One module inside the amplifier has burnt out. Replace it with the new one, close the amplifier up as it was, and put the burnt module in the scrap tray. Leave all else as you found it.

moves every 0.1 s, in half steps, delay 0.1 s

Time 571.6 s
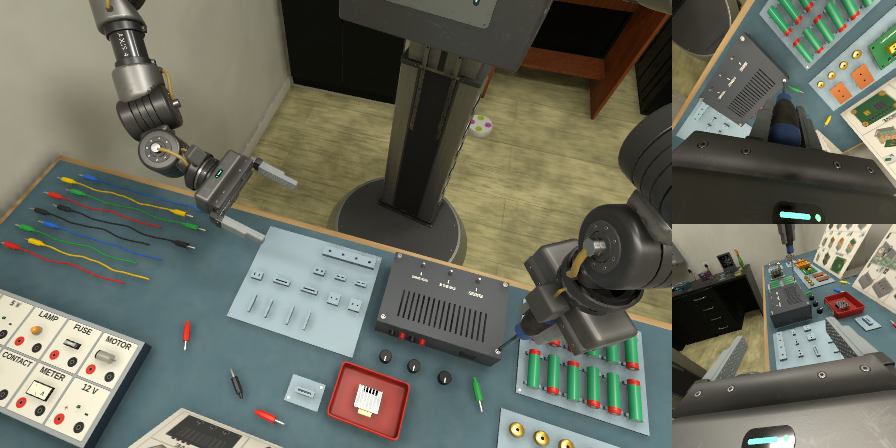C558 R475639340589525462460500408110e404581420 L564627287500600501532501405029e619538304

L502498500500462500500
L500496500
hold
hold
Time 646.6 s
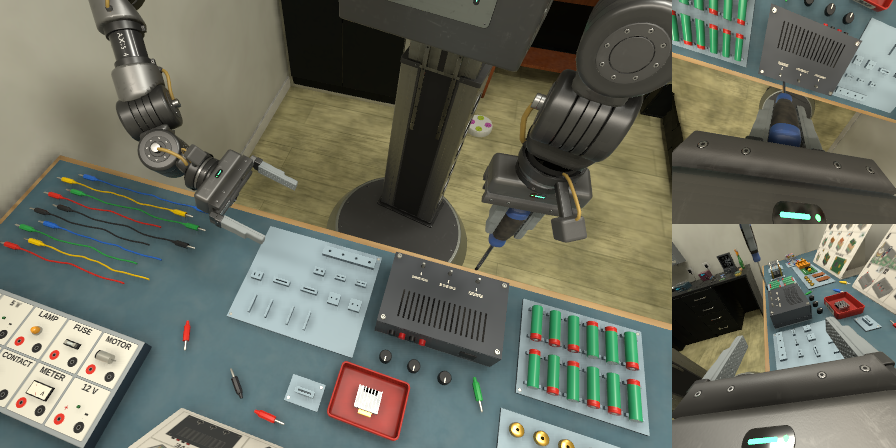C558 R475639340589525462461500408110e404580420 L559623321500600500402500522029e613528306

L454500511500472500500
L456500513500472500500
L458500515500472500500
L456498517500472500500
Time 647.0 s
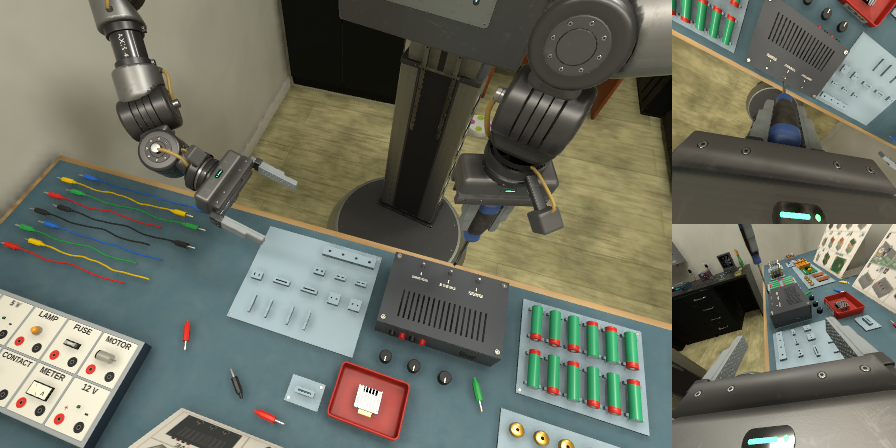C558 R475639340589525462460500408110e404581420 L550623323500600500400500503029e602528305

L456500515500474502500
L454500513500474502500
L456500513500472500500
L456500513500472500500e451494508
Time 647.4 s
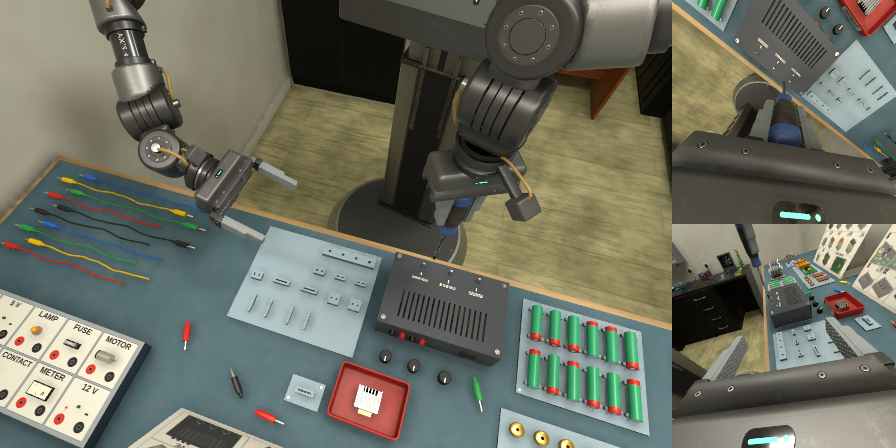C558 R475639340589525462460500408110e404581420 L541623326500600500401500484029e593528306

L456500513500472500500
L454500513500472500500
L458504511500472500500
L471510509500476500500
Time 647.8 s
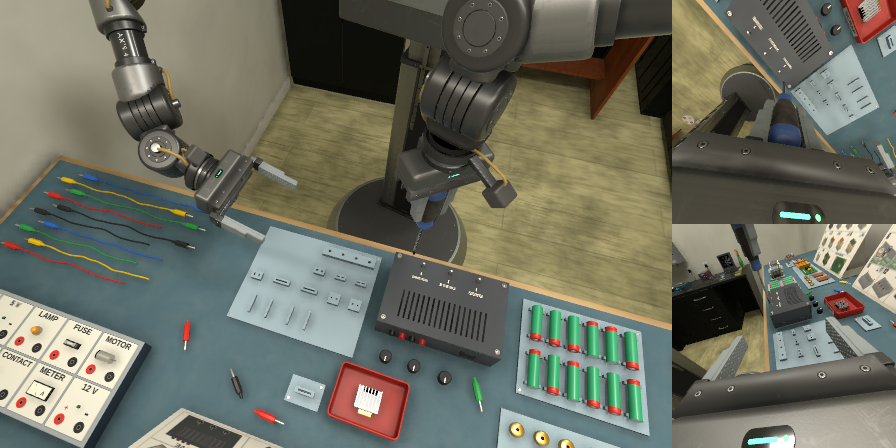C558 R475639340589525462460500408110e404580420 L532623329500600500406500465029e583528308

L483516504500480502500
L496518503500484502500
L500516502500488500500
hold
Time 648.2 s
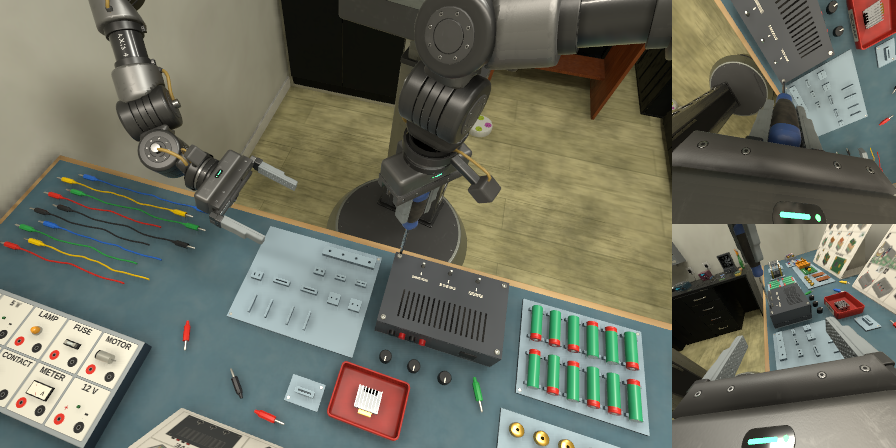C558 R475639340589525462460500408110e404580420 L528626330500600500413500452029e579530308

hold
hold
hold
L502500500
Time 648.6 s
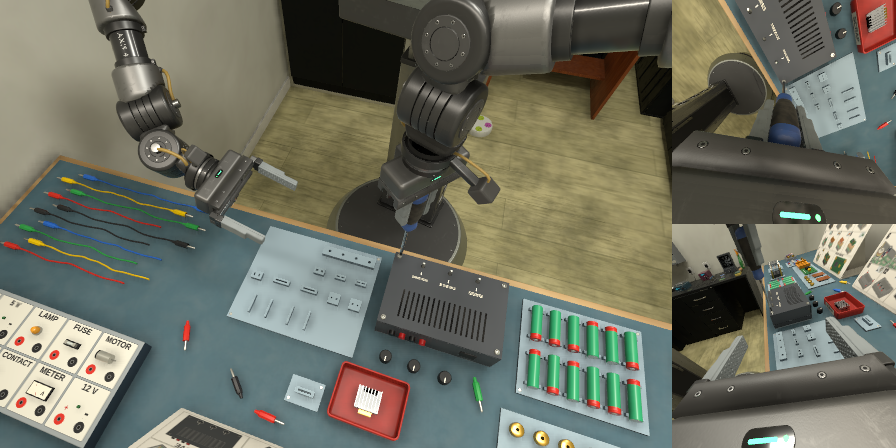C558 R475639340589525462460500408110e404580420 L528627330500600500414500449029e578531307

hold
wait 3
L502500500
hold
hold
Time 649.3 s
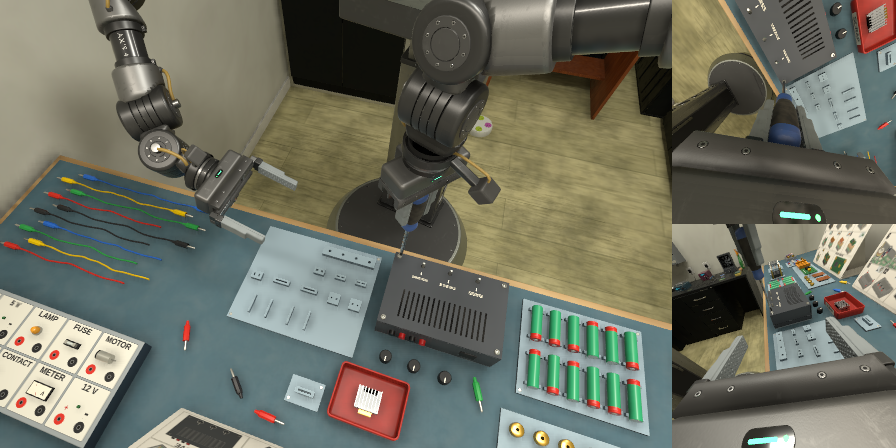C558 R475639340589525462460500408110e404580420 L528627330500600500414500449029e578531307

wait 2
L500502502
L500506504
L500508504
L498508502
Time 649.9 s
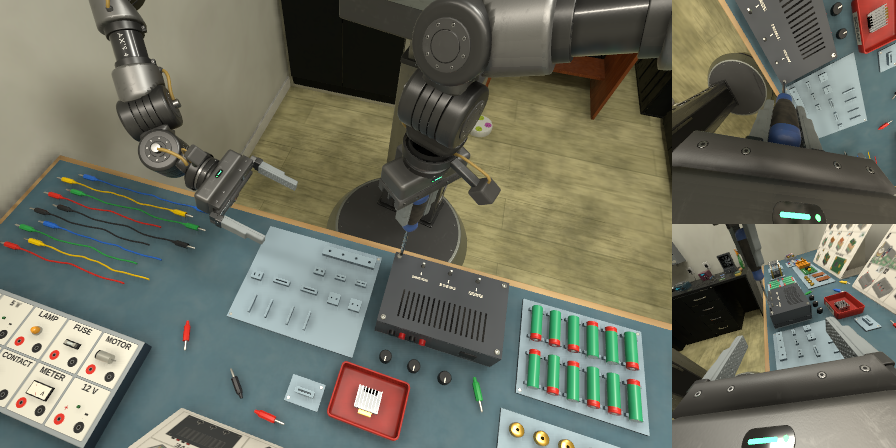C558 R475639340589525462460500408110e404580420 L528628330500600500414500449029e578532307

hold
L500504500500502500500
L500502500500518500500
L500502500500540500500
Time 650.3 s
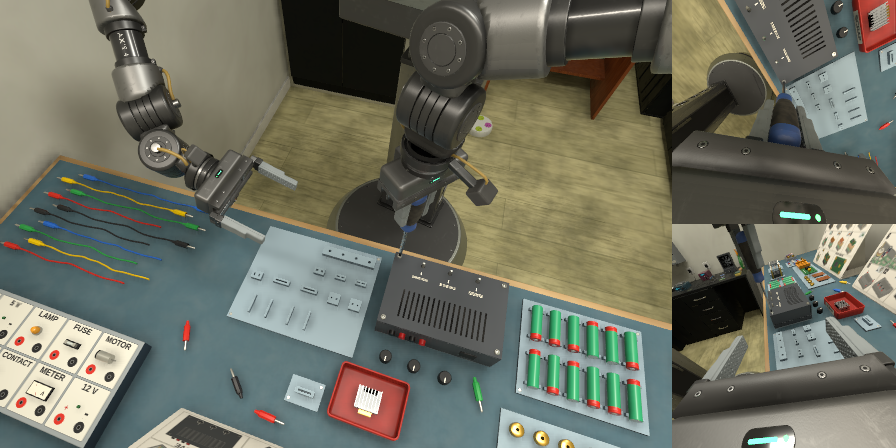C558 R475639340589525462460500408110e404580420 L528629331500600500414500450029e578533307

L500504500500568500500e500494504
L500504500500590500500e500492504
L502504500500600500500e500492504
L502504500500606500500e500494502
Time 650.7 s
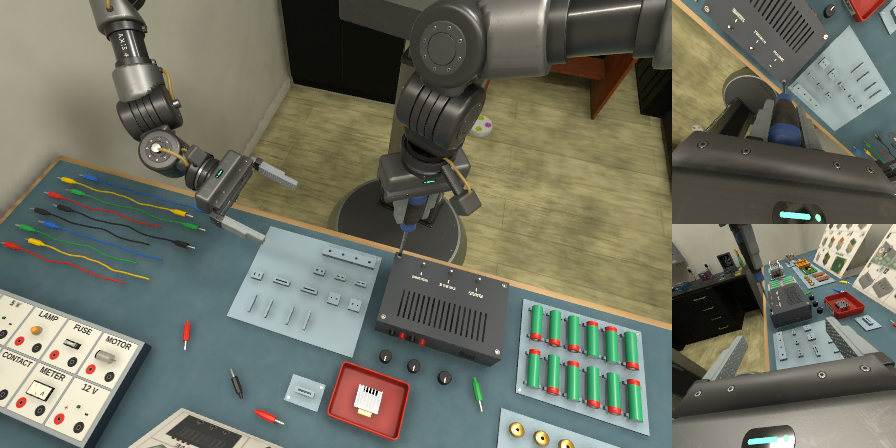C558 R475639340589525462460500408110e404581420 L528629331500600500401500487029e577531308

L502504498502604500500e500494502
L500504498502604500500
L500504500500604500500
L500504500500604500500
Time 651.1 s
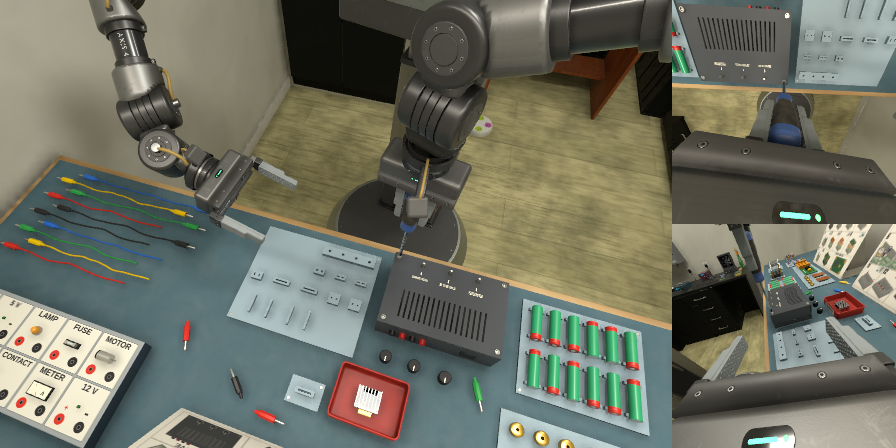C558 R475639340589525462460500408110e404581420 L528629330500600500417500555029e577530308

L500504500500604500500e498492504
L500502500502604500500e499490506
L502502500500604500500e500492504
L502502500500604500500e500494504
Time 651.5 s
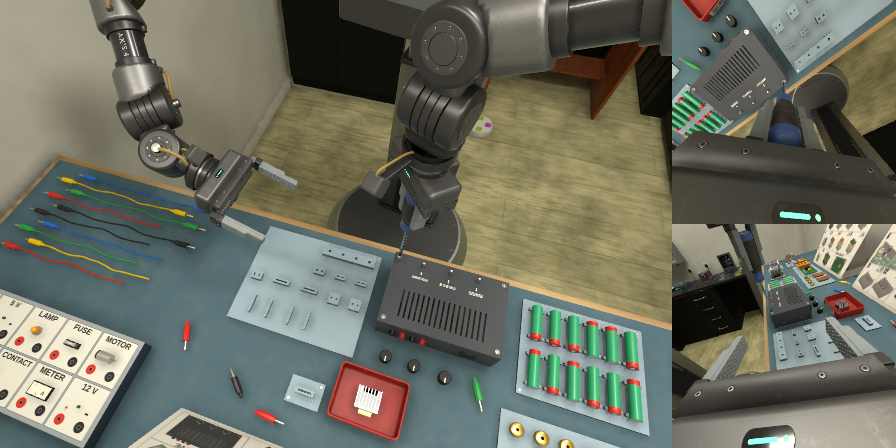C558 R475639340589525462461500408110e404581420 L528629330500600500472500596029e577528309

L502502500500604500500e498494504
L500502500502604500500e496492503
L500502502500604498500e494492503
L500502502500604498500e493494505
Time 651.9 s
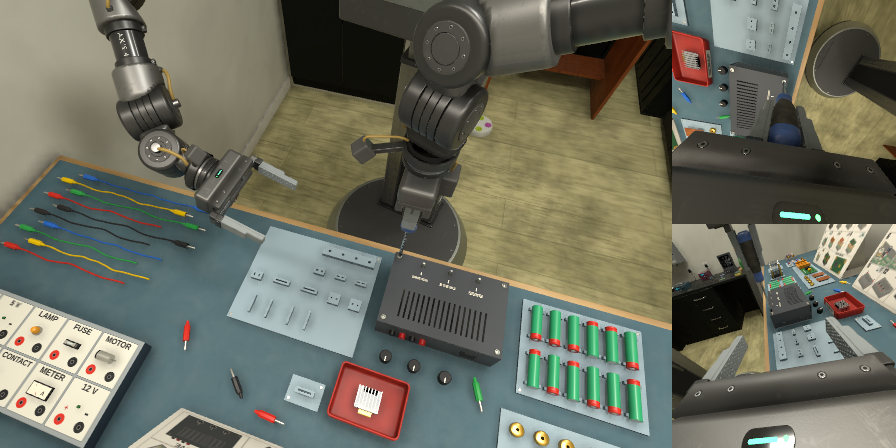C558 R475639340589525462460500408110e404581421 L528629330500600500541501591029e576526310

L500502502500604500500e498494504
L500502500502602500500e500494504
L500502500502602500500e498494504
L500502500502600498500e498496504
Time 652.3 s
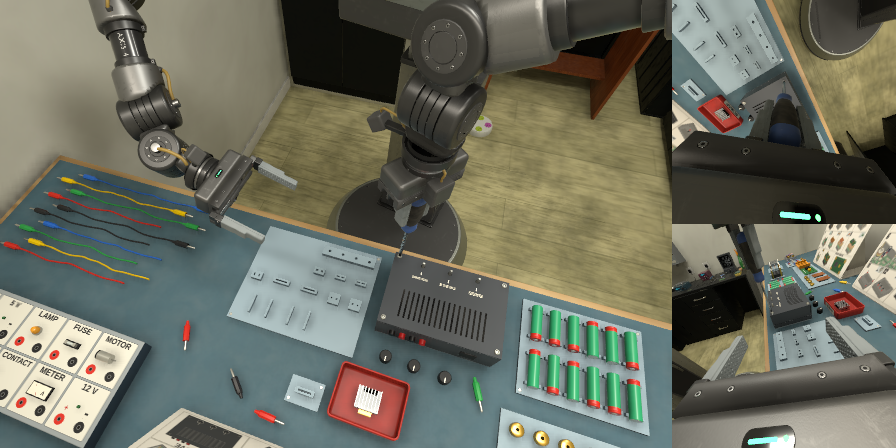C558 R475639340589525462460500408110e404581420 L528629331500600499591501543029e575525311

L500502500502584500500e496496503
L500500500502562500500
L500498500500534500500
L500492502
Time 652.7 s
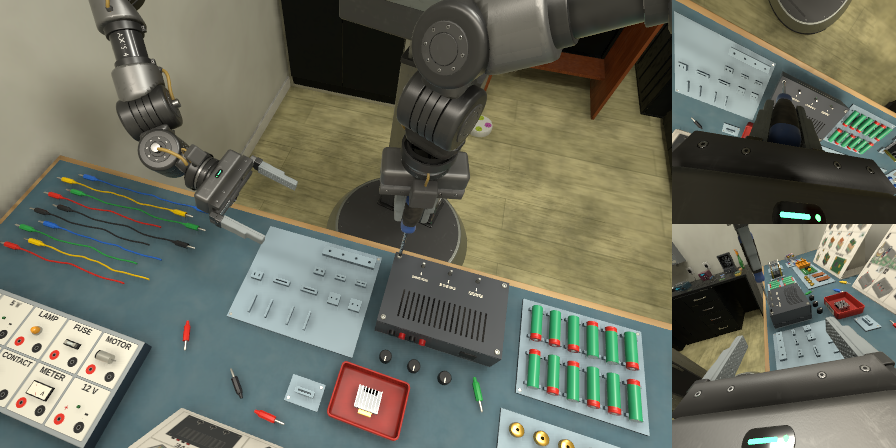C558 R475639340589525462460500408110e404580420 L528629330500600500599500486029e575523312

L500490502
L500488502502496500500
L500492500500480500500
L500496500500458500500
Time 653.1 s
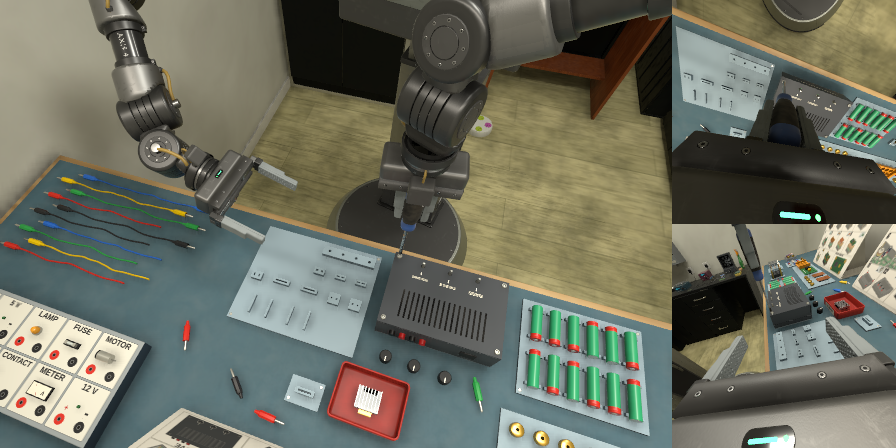C558 R475639340589525462460500408110e404581420 L528627331500600500598500481029e575522312

L500500500500428500500
L500500500500406500500
L500498500500394500500e502506496
L500498500500392500500e502504498
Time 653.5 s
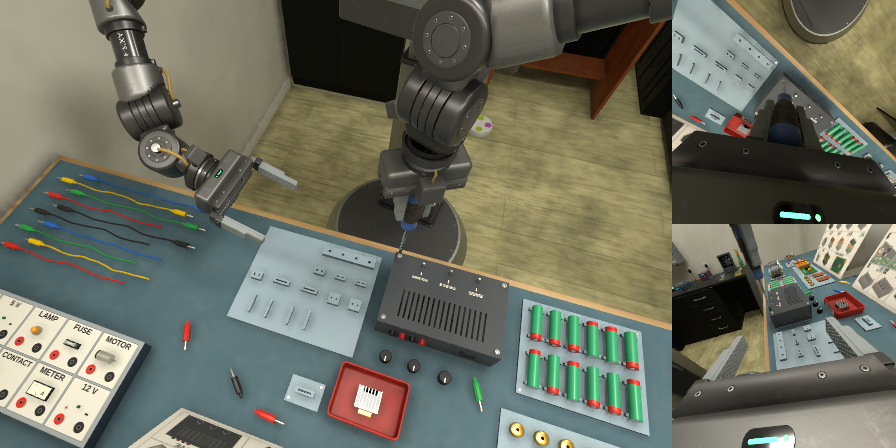C558 R475639340589525462460500408110e404581420 L528627331500600500597500525029e576523312

L502498502500392500500e504506498
L502498502500394500500e504508497
L502498500500392500500e503508494
L500500500500392500500e501508494
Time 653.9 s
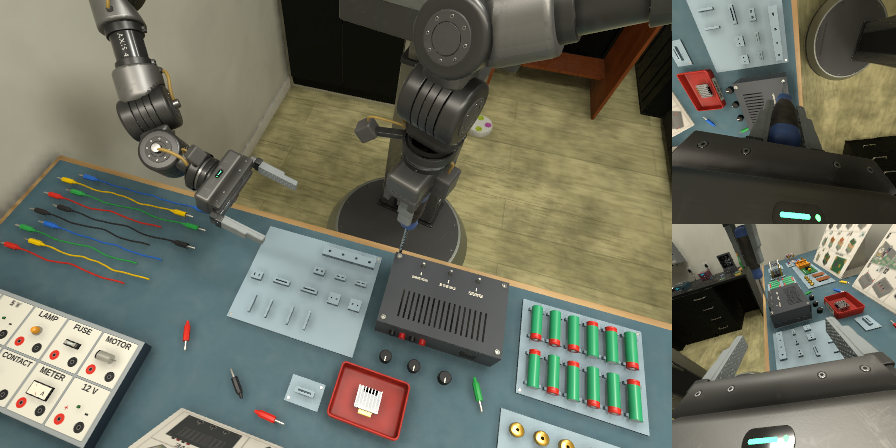C558 R475639340589525462460500408110e404581421 L528627331500600500555500583029e577525311

L500502500500392500500e500510496
L498500500500392500500e502508496
L498498500500392500500e502508496
L500500500500390500500e500508496
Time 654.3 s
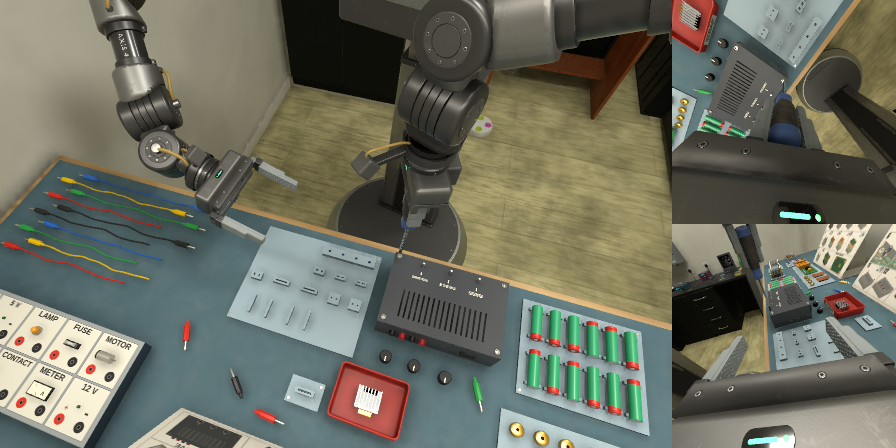C558 R475639340589525462461500408110e404581420 L528627331500600500494500600029e577526310

L502502500498390500500
L502500500500392500500
L502500500500392500500
L502500500500392500500
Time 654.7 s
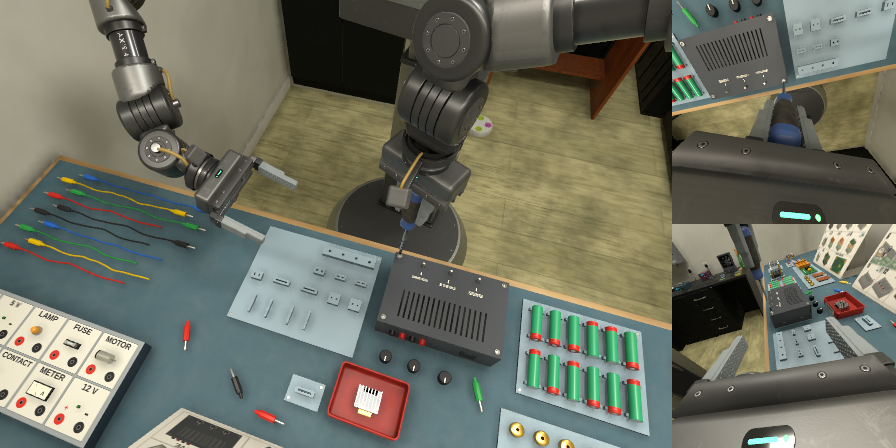C558 R475639340589525462460500408110e404580420 L528627331500600500422500562029e578528309

L502500500500390500500e500506498
L500498500500390500500e500502500
L500498500500392500500e500504500
L500498502500392500500e500508498
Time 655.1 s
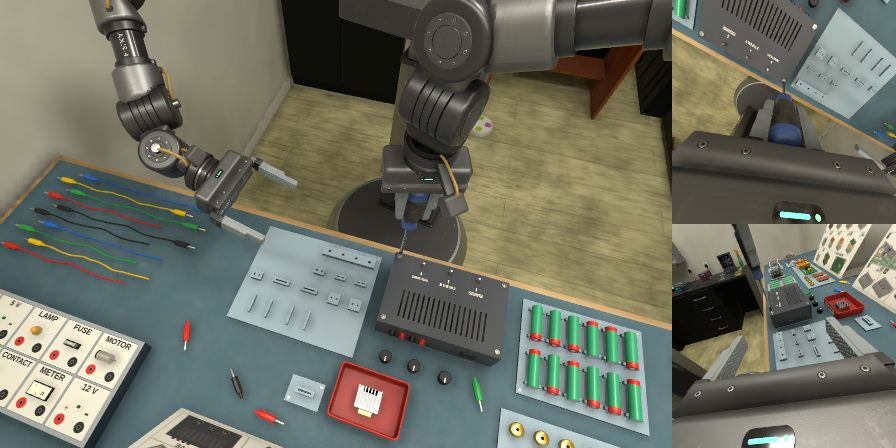C558 R475639340589525462460500408110e404581420 L528627330500600500400500494029e578530308

L500500502500392500500e500508496
L500500500500390500500e500508496
L500500500500390500500e500508496
L500498502500396500500e502508498
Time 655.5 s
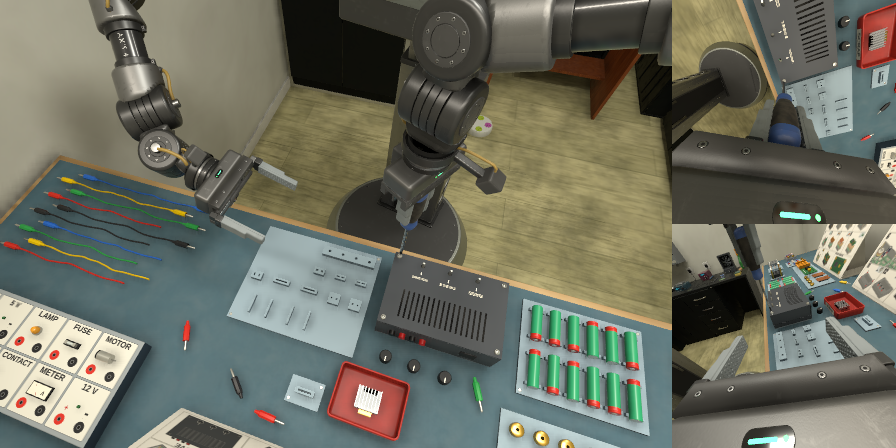C558 R475639340589525462460500408110e404581420 L528627331500600500431500428029e578531307

L500498502500412500500e502506498
L502500500502434500500e502504498
L500500500502464500500e500500498
L502500500500486500500e500502500
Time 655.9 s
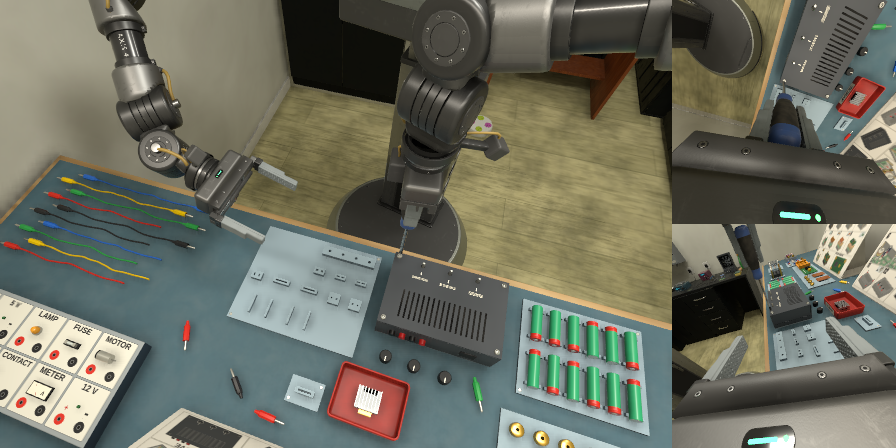C558 R475639340589525462460500408110e404581421 L528627331500600500480500402029e579533307

Le500502500
L500498500
hold
L500502502
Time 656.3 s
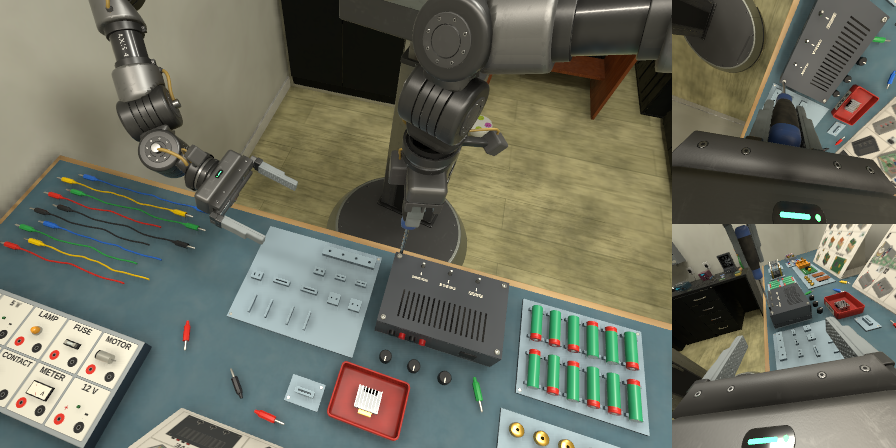C558 R475639340589525462460500408110e404581421 L528627331500600500491500400029e579533307

L500506502
L500508502
L500508500
L500508500
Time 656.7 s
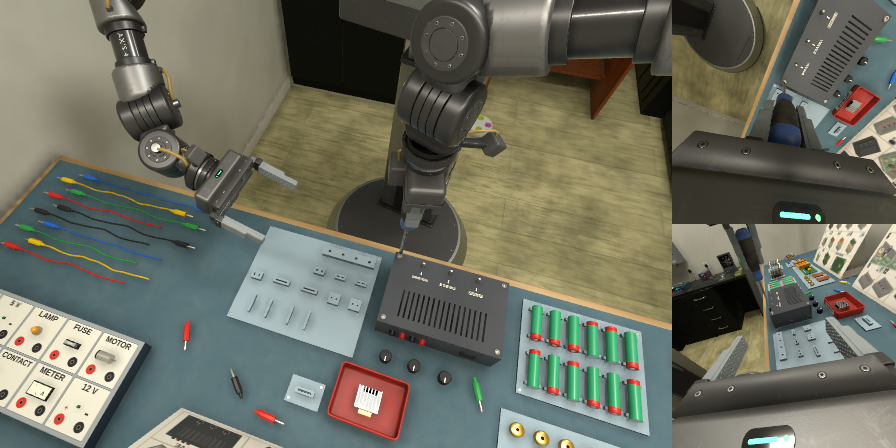C558 R475639340589525462460500408110e404581420 L528628331500600500491500400029e578534307

hold
L500504502502510500500
L500502502502530500500
L500504502502558500500
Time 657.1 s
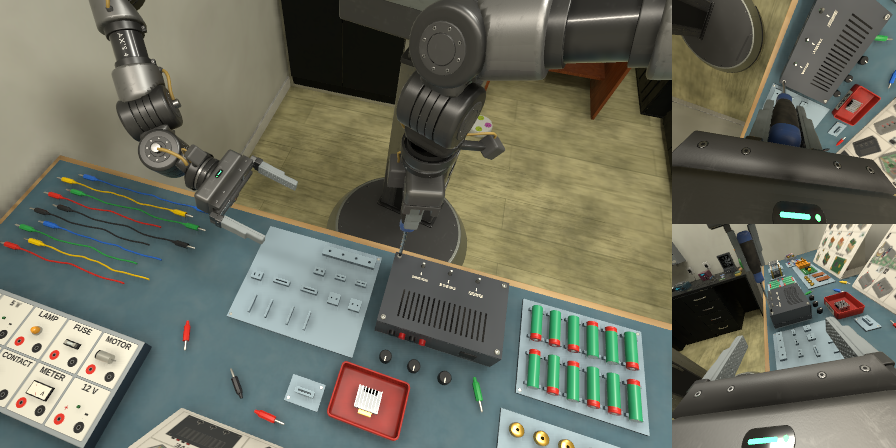C558 R475639340589525462460500408110e404581420 L528629331500600499489499401029e578534307

L500504502502584500500e498494504
L500504502502602500500
L500504502502608500500
L500504502502610500500
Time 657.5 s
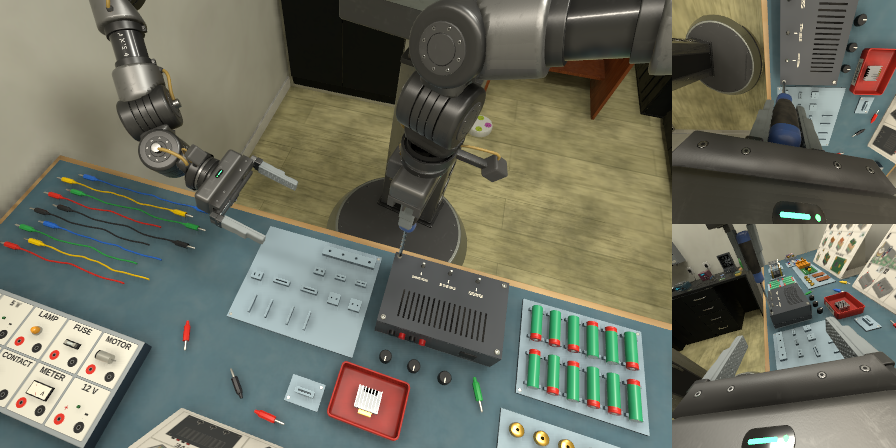C558 R475639340589525462460500408110e404581420 L528629331500600499450499414029e577533307

L500504502502610500500e498494504
L502504502502610500500e498492504
L502504502502608500500e500494502
L502504502502608500500e500496502
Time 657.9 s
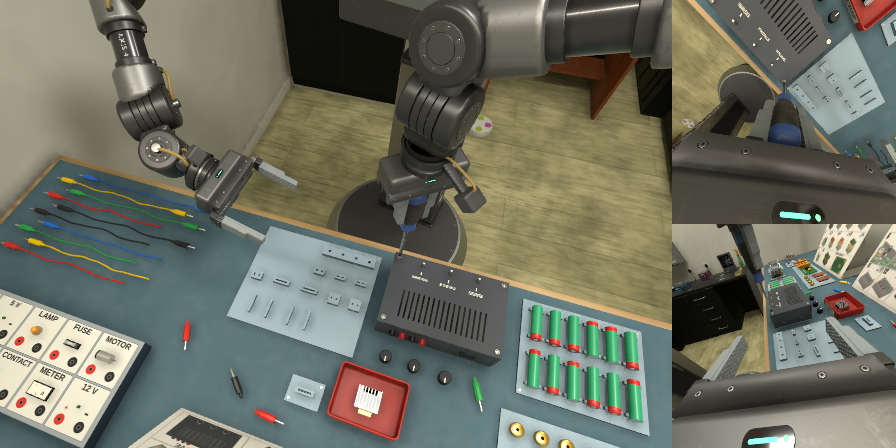C558 R475639340589525462460500408110e404581420 L528629331500600499402500480029e577531308

L500504500502610500500e500496502
L500504500502610500500e500496502
L500504500502610500500e500496502
L500504500502608500500e500496504
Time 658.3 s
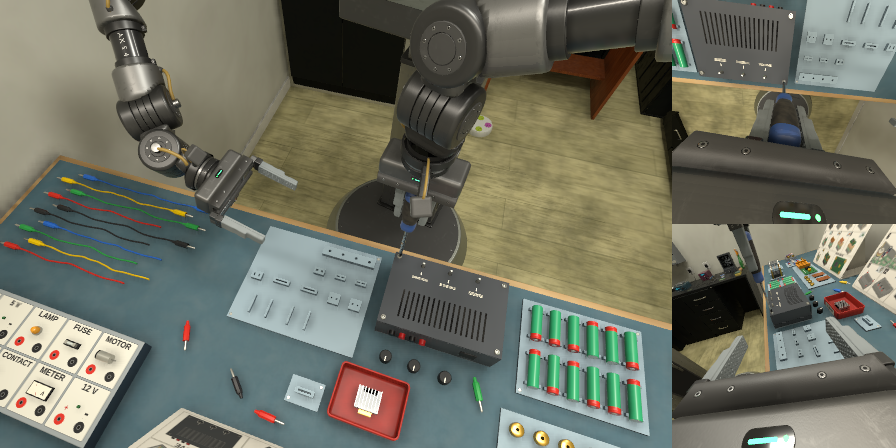C558 R475639340589525462460500408110e404581420 L528629331500600499414500551029e577530309

L500504500502610500500e500496504
L500502500502612500500e500494502
L500502502502610500500e498494502
L500502502502610500500e498494504
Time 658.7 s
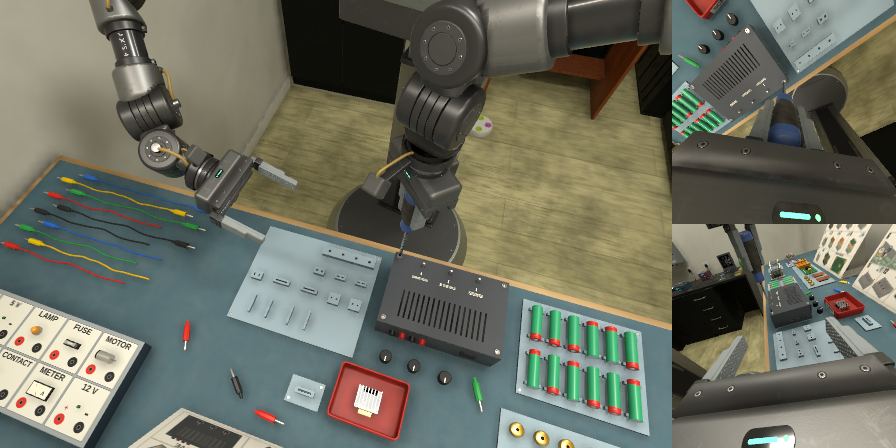C558 R475639340589525462460500408110e404581421 L528629331500600500461501592029e576528310

L500502502502608500500e498494504
L500502502502610500500e500494502
L500502502502610500500e500494502
L500504502502608500500e500496502
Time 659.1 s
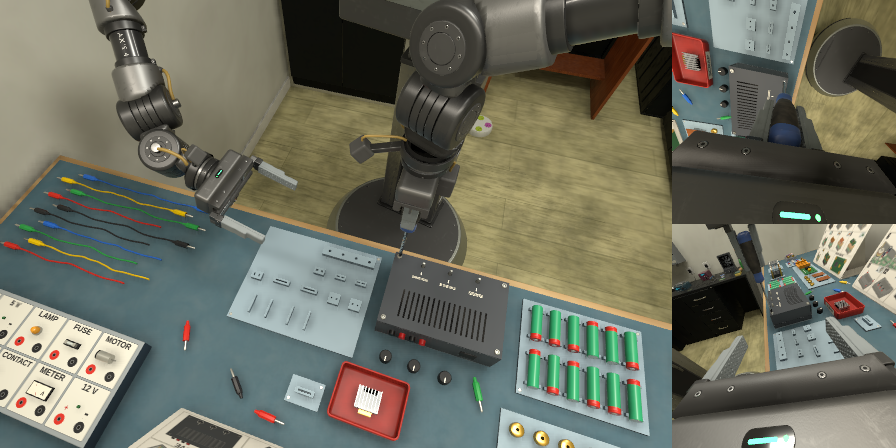C558 R475639340589525462460500408110e404580420 L528629331500600499534501594029e575526310

L500504502502608500500e500496502
L500504502502610500500e500494504
L500502502502610500500e500494504
L500502502502598500500e500496502
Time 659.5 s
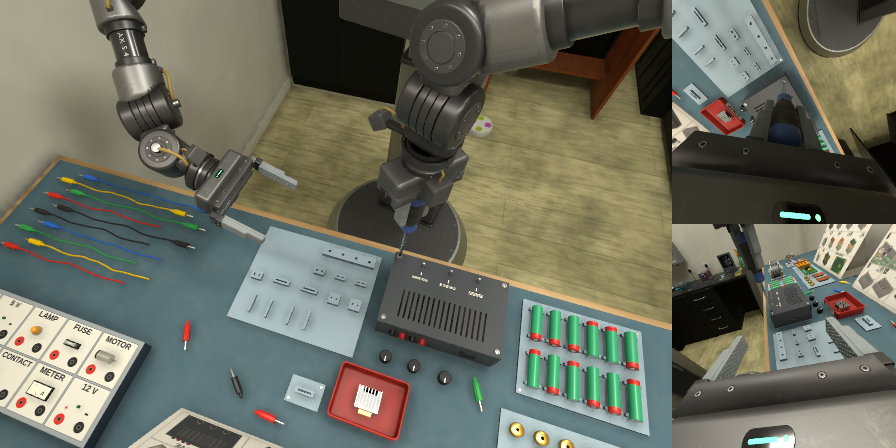C558 R475639340589525462460500408110e404581420 L528629331500600499589500546029e575524312

L500502500502576500500e500498500
L500500500502550500500e502496500
L500496500502524500500
L500490502
